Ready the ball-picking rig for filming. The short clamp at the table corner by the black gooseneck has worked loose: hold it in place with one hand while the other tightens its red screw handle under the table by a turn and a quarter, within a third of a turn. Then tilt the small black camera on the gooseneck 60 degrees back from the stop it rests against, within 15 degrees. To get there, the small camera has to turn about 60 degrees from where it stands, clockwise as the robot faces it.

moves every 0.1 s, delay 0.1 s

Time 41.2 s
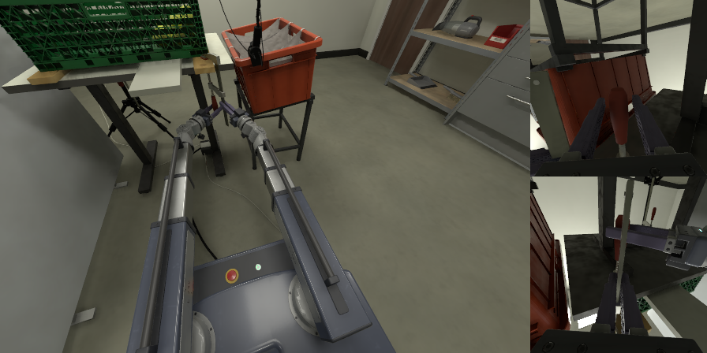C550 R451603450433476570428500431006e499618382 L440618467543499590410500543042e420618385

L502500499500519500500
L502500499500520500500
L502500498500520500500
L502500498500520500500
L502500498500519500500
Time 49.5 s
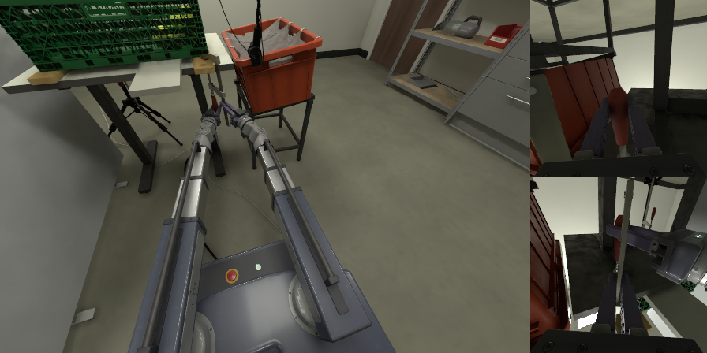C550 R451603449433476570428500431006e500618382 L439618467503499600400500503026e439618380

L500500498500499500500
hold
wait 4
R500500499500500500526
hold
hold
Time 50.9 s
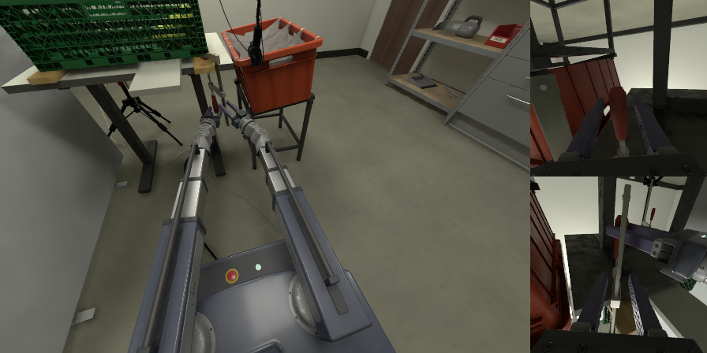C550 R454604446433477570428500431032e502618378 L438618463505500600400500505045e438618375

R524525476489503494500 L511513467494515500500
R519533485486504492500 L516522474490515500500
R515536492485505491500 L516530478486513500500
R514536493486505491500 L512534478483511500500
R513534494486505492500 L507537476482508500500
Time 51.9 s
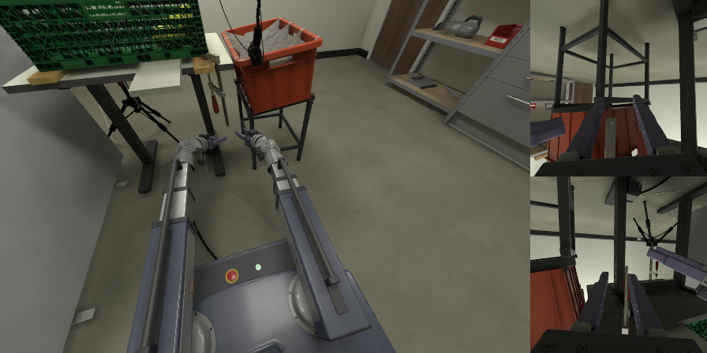C550 R471633432444524579418492444032e512618358 L444645434535543583406512533045e428618357

R517537482484505490500 L484533463481494503500
R519538479483505490500 L481532461482492503500
R520537476483506490500 L480529458483491504500
R521536474483506490500 L479527455483489504500
R521533472483506490500 L478524453484488505500
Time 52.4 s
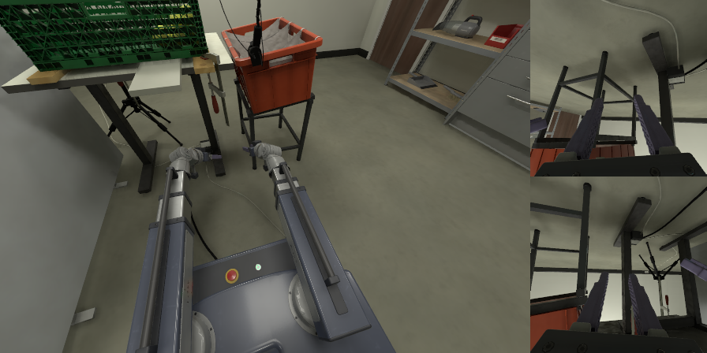C550 R480651422456553573412491453032e513618352 L436661414523568569403516517053e427618347

R521531470483506490500 L478521452485488505500
R521530467483506489500 L478518448485487506500
R521528464483506489500 L480516445486487506500
R521526462483506490500 L483513443488487506500
R519523461483505491500 L487510444490488505500
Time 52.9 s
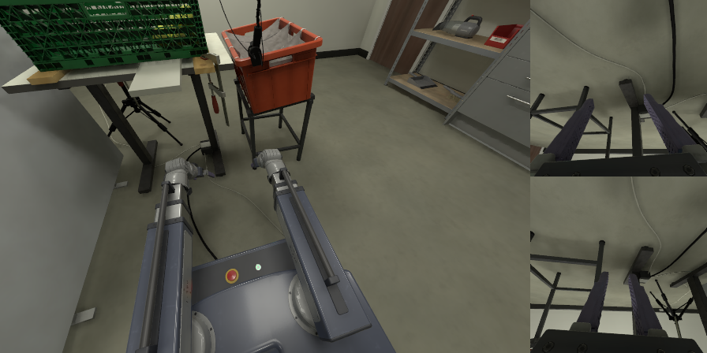C550 R490667406475578557406496465032e512618346 L425672389503585552401509492079e429618333

R515517467486504492500 L492506454493491504500
R511511475490503494500 L496503466495494503500
R506505486494502496500 L499501481497497502500
hold
hold
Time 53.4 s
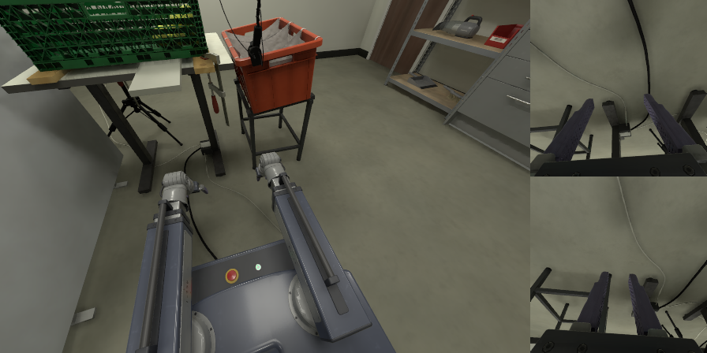C550 R497675392488590541404500472032e512618342 L421675369491590542403501477079e433618318

hold
R500500500
hold
R500499500
R500498500 L500498500
R500495500e501496500 L500495500e500496500
R500491500e501492500 L500491500e500492500
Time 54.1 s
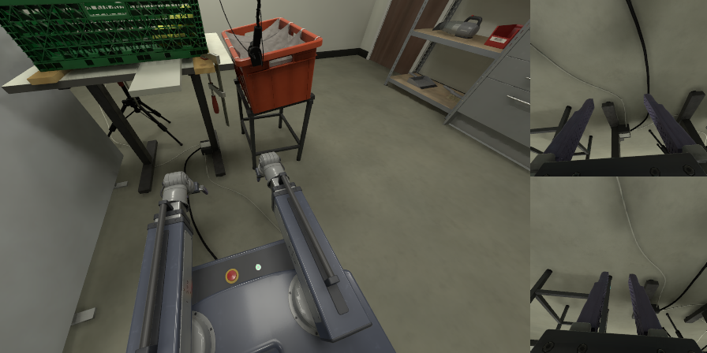C550 R497675392489591541404501472032e511618342 L421675369491590542403500477079e433618318

R500487500e501488500 L500487500e500488500
R500483500e500484500 L500483500e500484500
R500480500e500481500 L500480500e500481500
R500477500e501479500 L500477500e500479500
R500474500e501477499 L500475500e501477499
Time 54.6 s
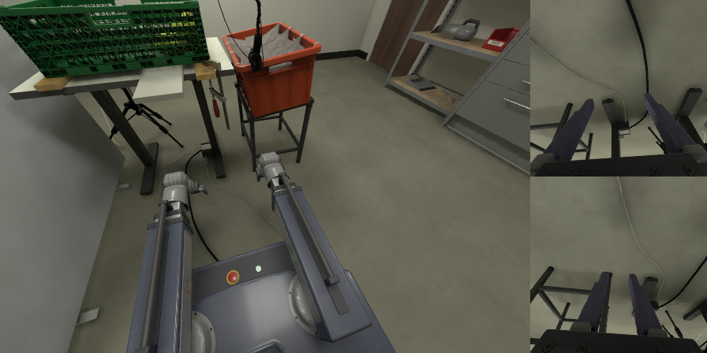C550 R497675392489591541404501472032e511618342 L421675369491590542403500477079e433618318

R500471500e501476497 L500471500e501476498
R500469500e501476496 L500469500e501476496
R500469500499500500500e501476497 L500469500e501476496
R500470500e501476498 L500470500e501476498
R500471500e500476500 L500471500e500476500
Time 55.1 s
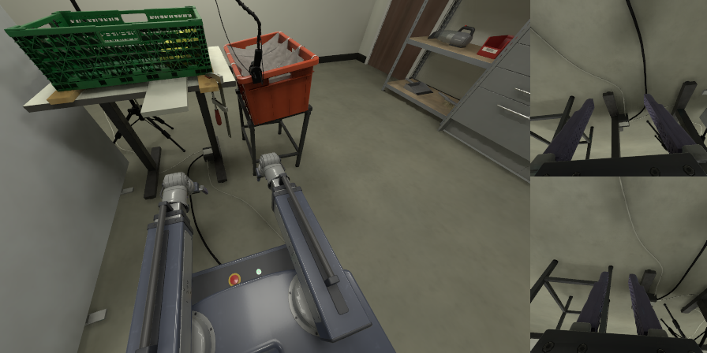C550 R497674392488590542404500472032e512618341 L421674369490590543403500477079e433618317

R500470500e500476499 L500470500e500476499
R500471500e500476499 L500471500e500476500
R500471500e500476499 L500471500e500476500
R500471500e500476499 L500471500e500476500
R500471500e500476499 L500471500e500476499
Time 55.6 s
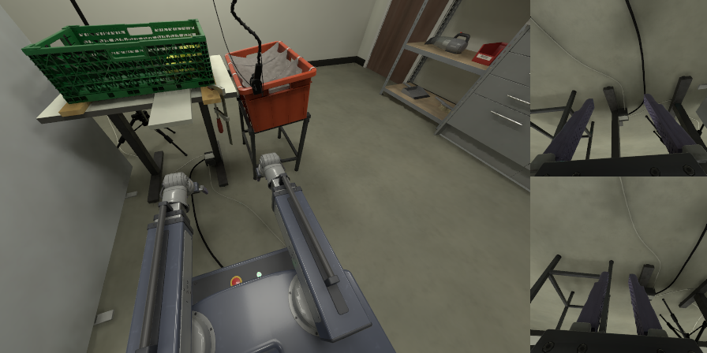C550 R497674392488590542404500472032e512618341 L421674369490590543403500477079e433618317

R500471500e500476499 L500471500e500476499
R500470500e500476499 L500471500e500476499
R500470500e501476498 L500470500e501476499
R500471500e500476499 L500472500e500476500
R500471500e500476500 L500471500e500476500
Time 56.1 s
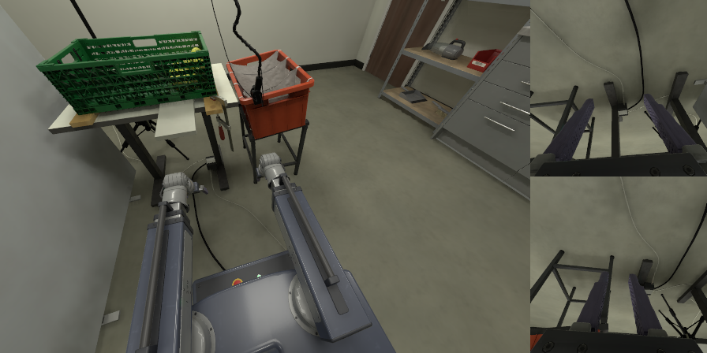C550 R497674392488590542404500472032e512618341 L421674369490590543403500477079e433618317

R500471500e500476499 L500471500e500476499
R500470500e500476499 L500470499e501476498
R500470500e500476498 L500470500e500476499
R500470500e500476498 L500470500e500476499
R500470500e500476499 L500471500e500476500
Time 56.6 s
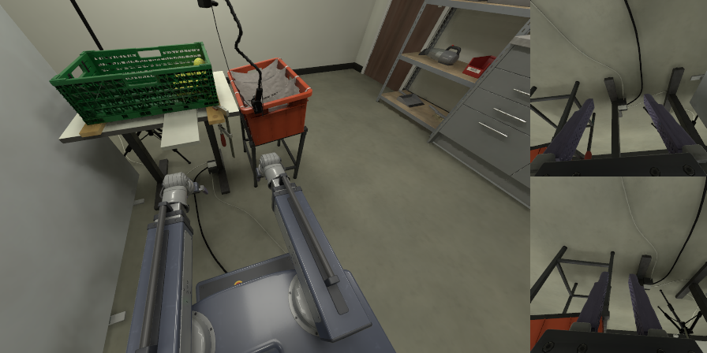C550 R497674392488590542404500472032e512618341 L421674369490590543403500477079e433618317

R500470500e500476499 L500470500e500476499
R500471500e500476499 L500471500e500476500
R500471500e500476500 L500471500e500476500
R500470500e500476499 L500471500e500476499
R500471500e500476499 L500472500e500476500
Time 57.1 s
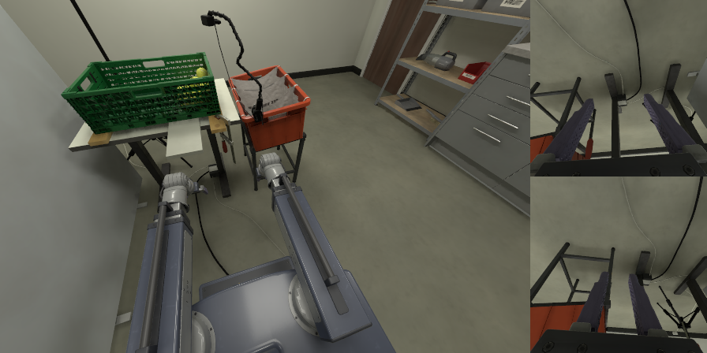C550 R497674392488590542404500472032e512618341 L421674369490590543403500477079e433618317

R500471500e500476499 L500471500e500476500
R500471500e500476500 L500471500e500476500
R500471499e500476499 L500471500e500476499
R500471499e500476499 L500471500e500476499
R500471500e500476499 L500471500e500476499
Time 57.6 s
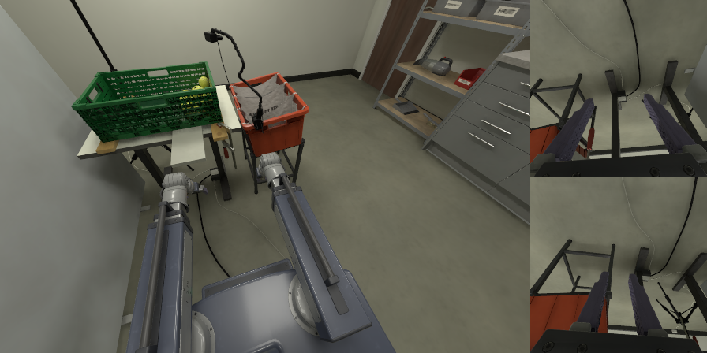C550 R497674392488590542404500472032e512618341 L421674369490590543403500477079e433618317

R500470500e500476499 L500471500e500476499
R500471500e500476500 L500472500e500476500
R500474500e500476501 L500474500e500476501
R500478500e499477504 L500478500e499477503
R500482500e499482503 L500482500e500482502
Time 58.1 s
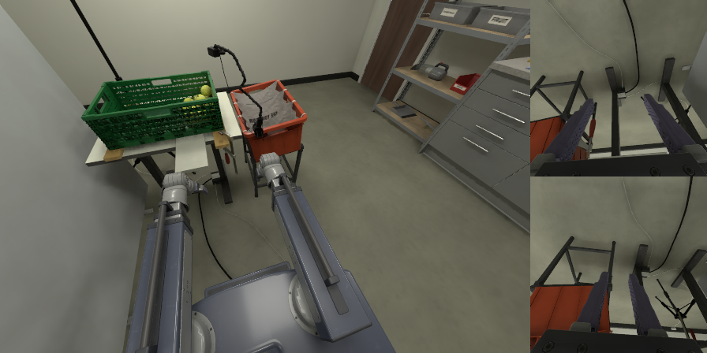C550 R497674392488590542404500472032e512618342 L421674369490590542403500477079e433618318

R500487500e500488501 L500487500e500488501
R500492500e500493500 L500492500e500493500
R500496500
hold
hold
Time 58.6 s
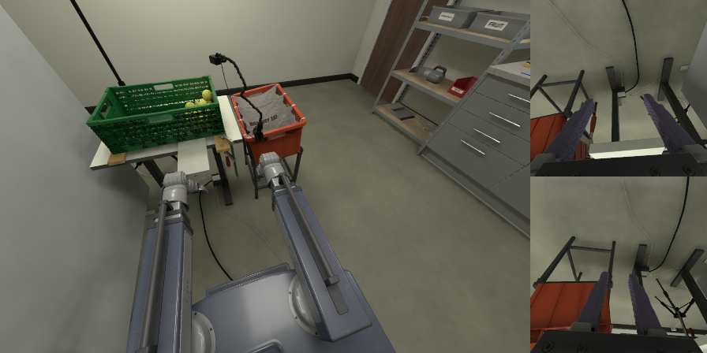C550 R497675392488591541404500472032e512618342 L421675369491590542403500477079e433618318

L500499500
R500496500 L500497500
R500493500e500494500 L500493500e500494500
R500489500e500490500 L500490500e500490500
R500487500e500487500 L500487500e500487500
R500483500e500484500 L500483500e500484500
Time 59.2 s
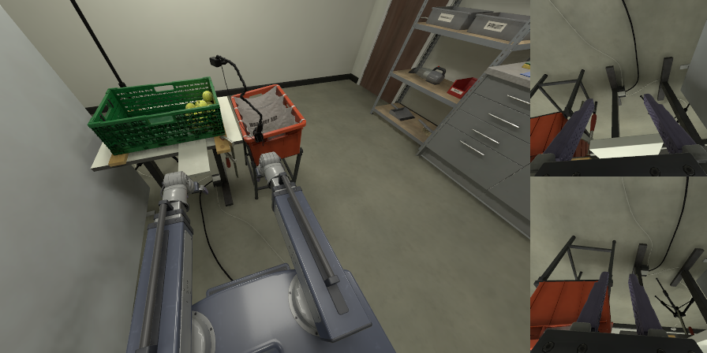C550 R497675392488591541404500472032e512619342 L421675369491591541403500477079e433619318

R500480500e500480500 L500480499e500480500
R500476500e500478499 L500476499e500478499
R500473500e501477498 L500473500e501477498
R500470500e501476497 L500470500e501476497
R500469500e501476496 L500469500e501476496
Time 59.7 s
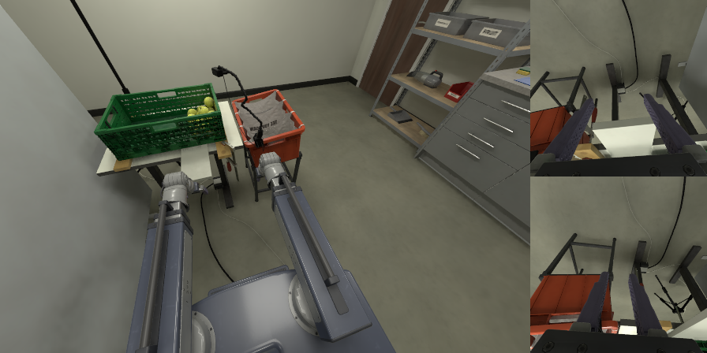C550 R497675392488590541404500472032e512619342 L421675369491590542403500477079e433619318

R500469500e501476497 L500470500e501476497
R500470500e501476498 L500470500e500476499
R500471500e500476500 L500472500e500476500
R500470500e500476499 L500471500e500476499
R500471500e500476499 L500471500e500476500
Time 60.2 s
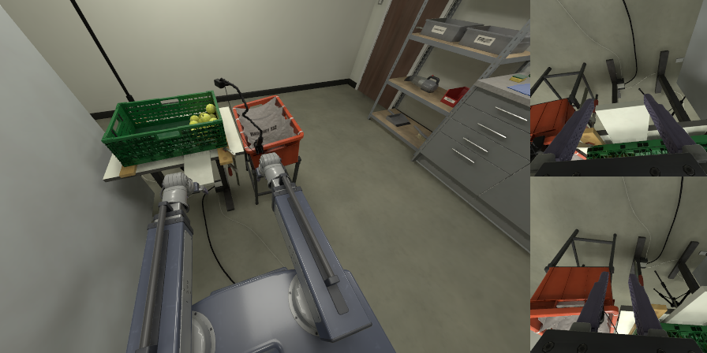C550 R497674392488590542404500472032e512618341 L421674369490590543403500477079e433618317

R500471500e500476499 L500471500e500476499
R500471500e500476499 L500471500e500476499
R500471499e500476499 L500471500e500476499
R500470499e500476499 L500470500e500476499
R500470500e500476499 L500470500e500476499
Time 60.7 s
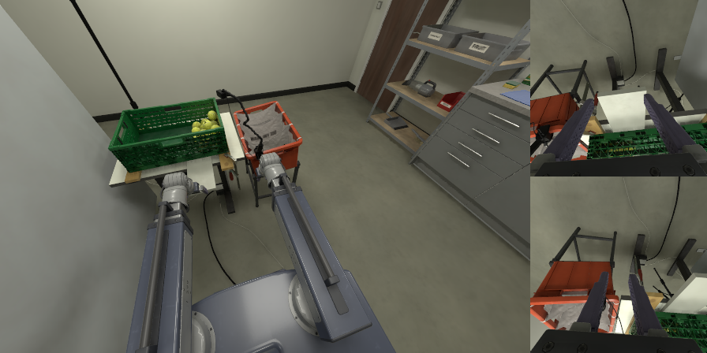C550 R497674392488590542404500472032e512619341 L421674369490590543403500477079e433619317

R500470500e500476499 L500470500e501476499
R500472500e500476500 L500472500e500476500
R500471500e500476500 L500471500e500476500
R500470500e500476499 L500471500e500476499
R500470500e501476499 L500470499e500476499
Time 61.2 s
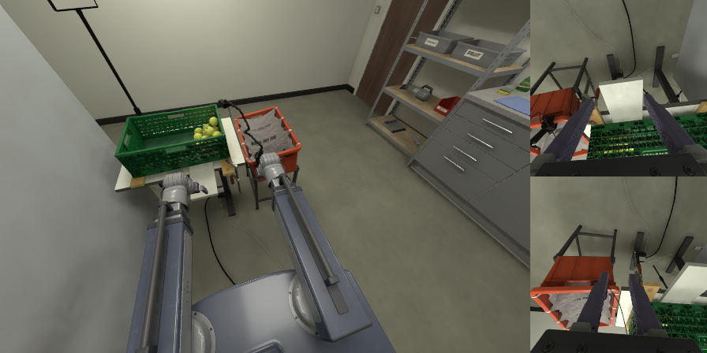C550 R497674392488590542404500472032e512619341 L421674369490590543403500477079e433619318

R500470500e500476499 L500470499e500476499
R500470500e500476499 L500470500e500476499
R500470500e500476499 L500470500e500476500
R500470500e500476499 L500471500e500476500
R500471500e500477500 L500471500e500477500
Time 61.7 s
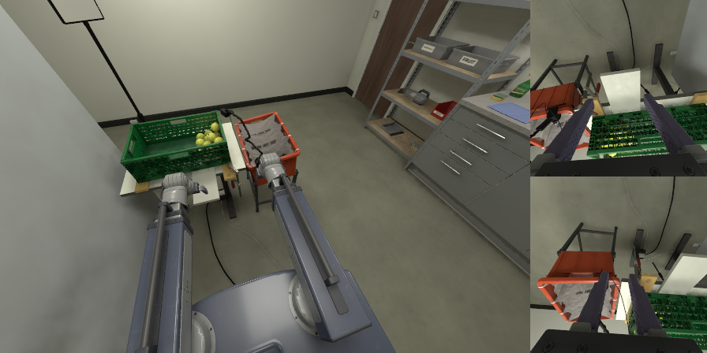C550 R497674392488590542404500472032e512619341 L421674368490590543403500477079e433619317

R500471500e500476500 L500471500e500476501
R500471500e500476499 L500471500e500476500
R500471500e500476500 L500471500e500476500
R500471500e500476499 L500472500e500476500
R500470500e500476499 L500470500e500476499
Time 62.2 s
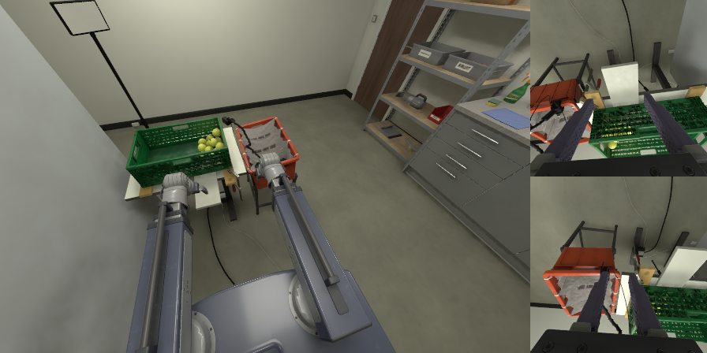C550 R497674392488590542404500472032e512619341 L421674369490590543403500477079e433619317

R500471500e500476499 L500471500e500476500
R500470500e500476499 L500471500e500476499
R500470500e500476499 L500471500e500476500
R500470500e500476499 L500470500e500476499
R500472500e500476500 L500472500e500476500
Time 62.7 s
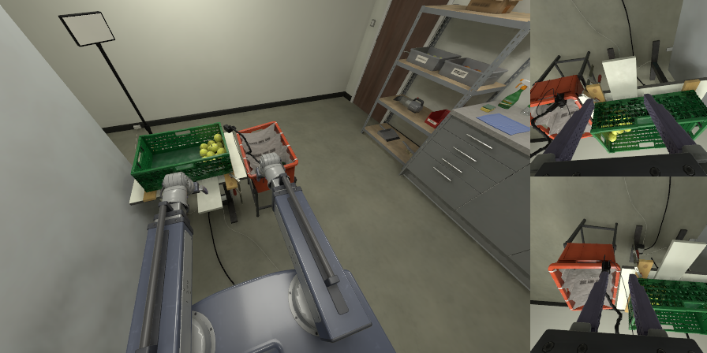C550 R497674392488590542404500472032e512619341 L421674369490590543403500477079e433619317

R500474500e499476502 L500474500e500476502
R500478500e499477503 L500479500e499477504
R500483500e499483502 L500484500e500483502
R500489500e500489500 L500489500e500489501
R500493499e500494500 L500493500e500494500
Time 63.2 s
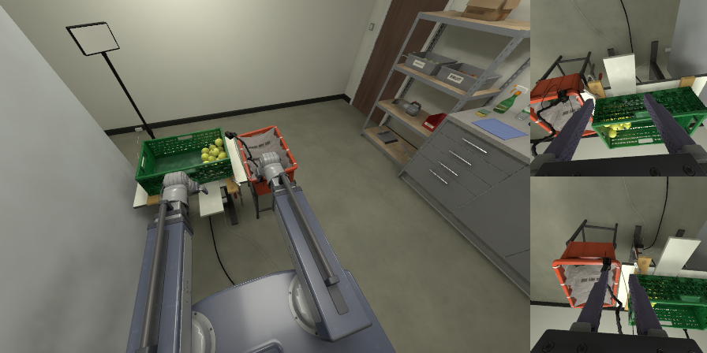C550 R497675392488591541404500472032e512618342 L421675369491591541403500477079e433618318

L500496500
R500498500
hold
hold
hold
L499499511500502500500
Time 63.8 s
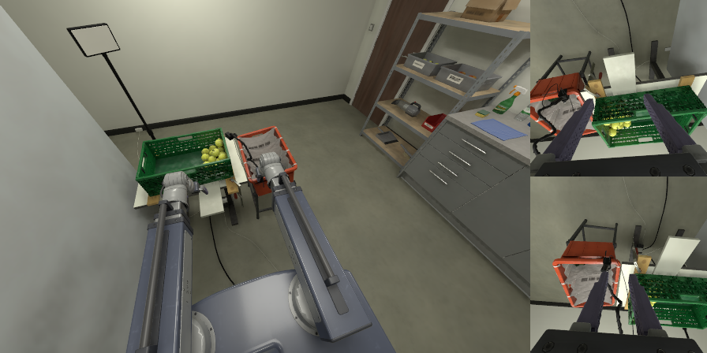C550 R497675392488591541404500472032e512618342 L421675369491590542403500477079e433618318

L499498524500505500500
L499498540501508499500
L499498550502511499500
L499498556502512499500
L500498557502512499500
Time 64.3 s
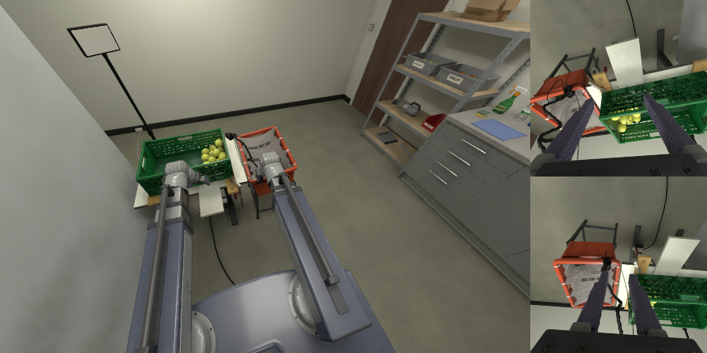C550 R497675392488591540404500472032e512618342 L421674386497590544401501490079e429618331

L501497556503513498500
L502497557503514498500
L502497556503515499500
L503497556503515499500
L505496555503516498500
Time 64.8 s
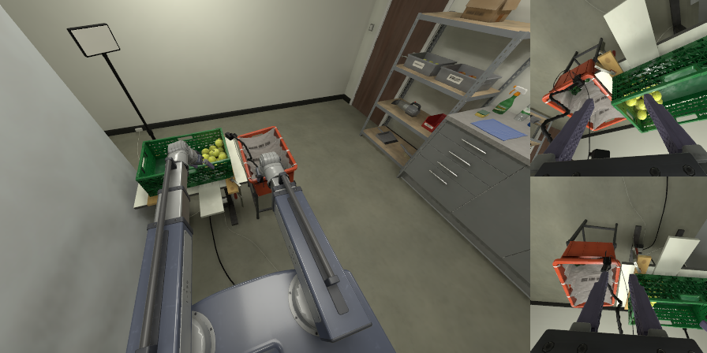C550 R497675392488591540404500472032e512618342 L421673414509588546401503514079e422618359

L506496555503517498500
L507495554503518498500
L508495550504519498500
L510495546504520498500
L511495540504519498500
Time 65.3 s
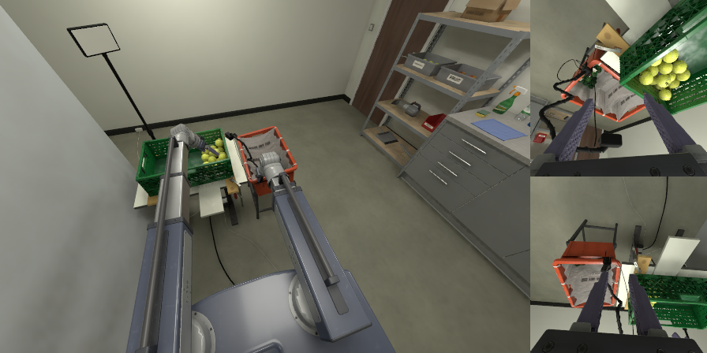C550 R497675392488591540404500472032e512618342 L425672441527586544410505544079e415618386

L512495535503519498500
L512494530503519497500
L513494524503519497500
L513494518504518498500
L511495512503516499500
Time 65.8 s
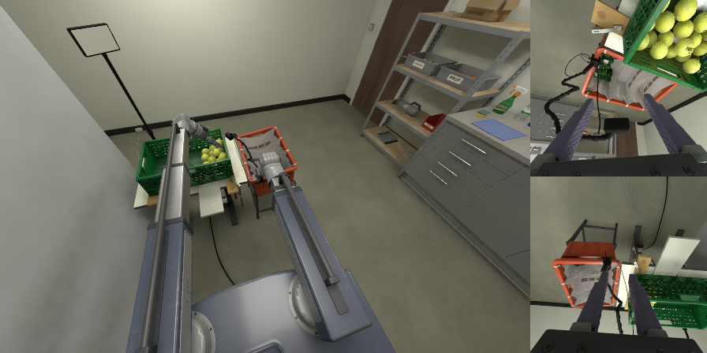C550 R497675392488591540404500472032e512618342 L431670457543582537430505571079e410618408

L508496507502511499500
L505498503501506499500
hold
hold
hold
L507499505
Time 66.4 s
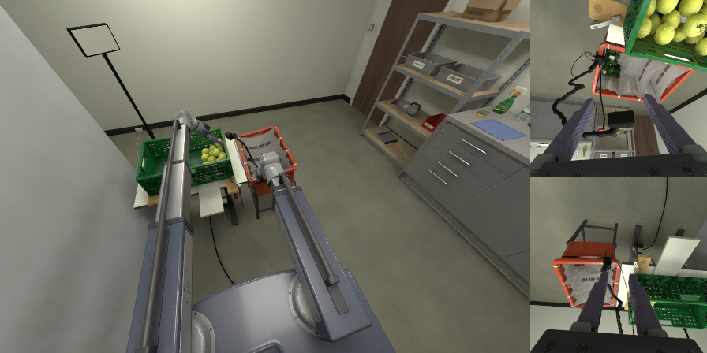C550 R497675392488591540404500472032e512618342 L434669460549581532440504580079e409618415

L515499511
L524499517
L527499519
L524499518
L518499513
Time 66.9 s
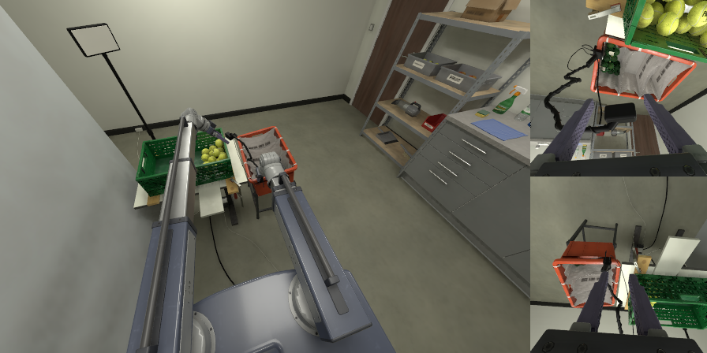C550 R497675392488591540404500472032e512618342 L442669466549581532440504580079e416618421

L509499506
hold
hold
L500499499500500500460
hold
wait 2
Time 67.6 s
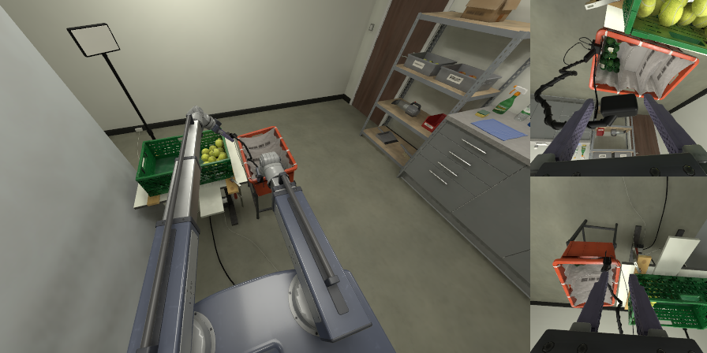C550 R497675392488591540404500472032e512618342 L447669469549581532440504580079e421618424

hold
hold
hold
hold
hold
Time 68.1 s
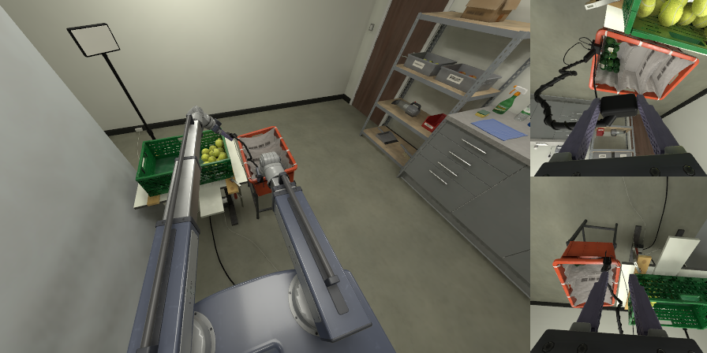C550 R497675392488591540404500472032e512618342 L447669469549581532440504580056e421618424

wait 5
L498498497501500499500
L496496496501500498500
L494494495502500497500
L492492494503501496500
L491490493504501495500
L489487492505501494500
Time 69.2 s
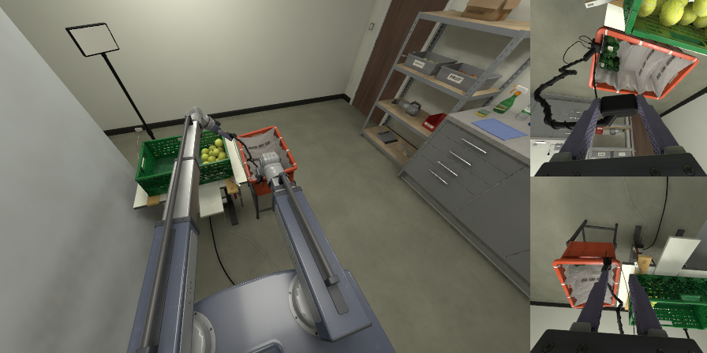C551 R497675391488591540404500472032e511618341 L446669468550580534439504579056e419618421

L489484491505502493500
L489483492505503492500
L490483493506503492500
L490483493506503492500
L491483494505504492500
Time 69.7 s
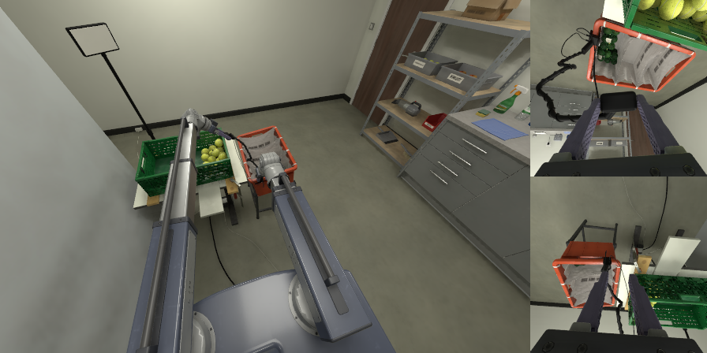C551 R497675391488591540404500472032e511618341 L445665467554574540438504578056e416618417

L492484495505503493500
L492486496504503494500
L492487496504502495500
L493490496
hold
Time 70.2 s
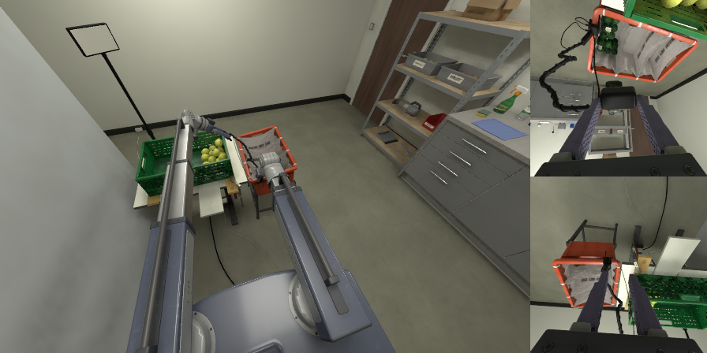C551 R497675391488591540404500472032e511618341 L444661466560568542439504579056e412618415

hold
hold
L494497497500502499500
L494500497499502501524
hold
hold
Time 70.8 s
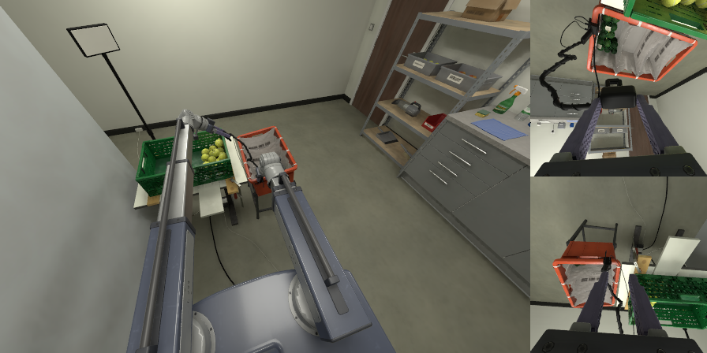C550 R497675392488591540404500472032e511618342 L444661467559568542439504579055e412618416

hold
hold
hold
R500499499 L501499499
hold
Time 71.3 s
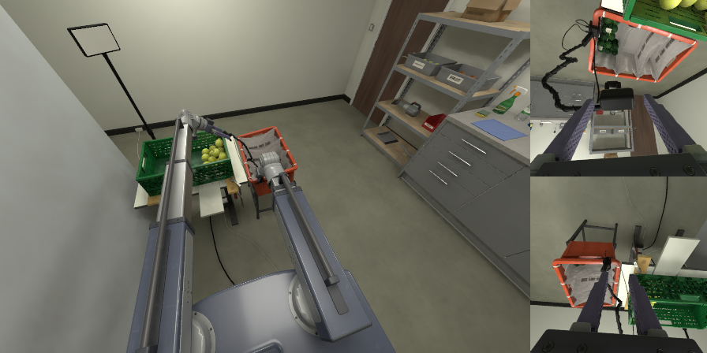C550 R498675392488591540404500472032e512618342 L443661467560569541440504580079e411618416

L498499498
L490499494500499500500
L481499487500497500500
R500499499 L471499475500496500500
L467499465500495500500
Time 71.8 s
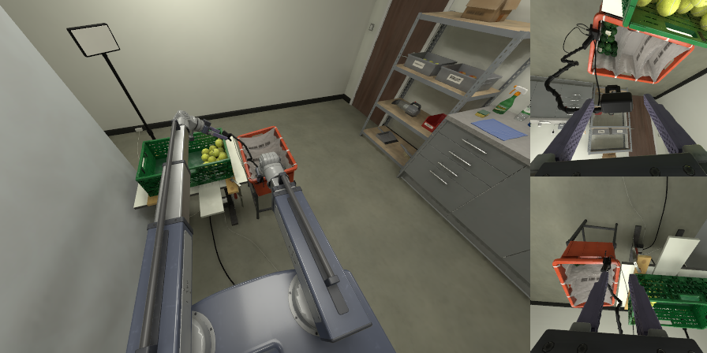C550 R497675392488591540404500472032e511618342 L438661463559569542438504579079e408618414

L472499455500495500500
L483499451500495500500
L494499456
R501499500 L500499467
L502499483500500500500
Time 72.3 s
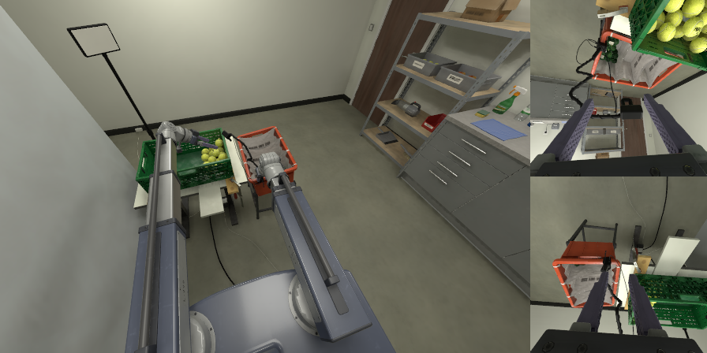C550 R497675392488591540404500472032e512618342 L428661444556569547433504574079e401618391

L502499494
hold
hold
hold
hold
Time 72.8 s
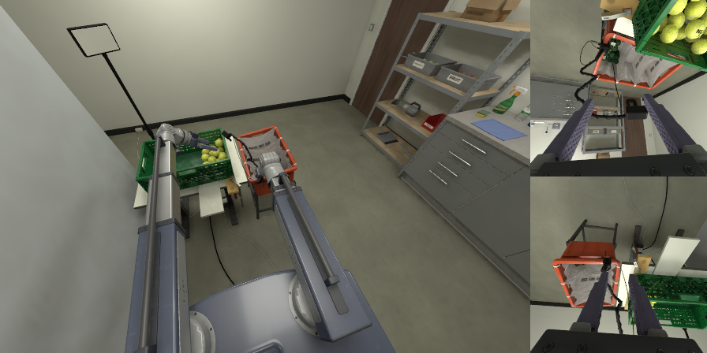C550 R497675392488591540404500472032e512618342 L429661440556569547433504574079e402618387

hold
hold
hold
hold
hold
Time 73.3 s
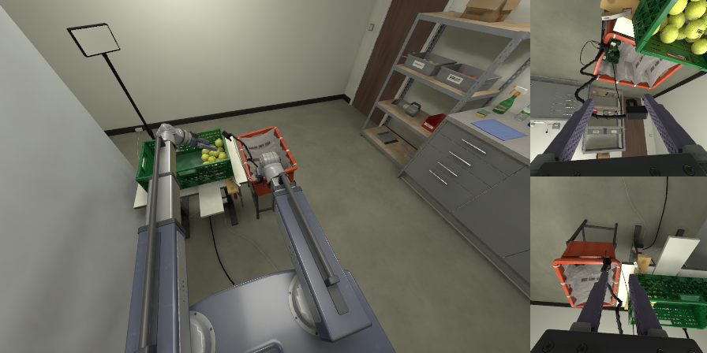C550 R497675392488591540404500472032e512618342 L429661440556569547433504574079e402618387

hold
hold
hold
hold
hold
hold
hold
hold
hold
hold
L501499500
hold
hold
L500499499
done
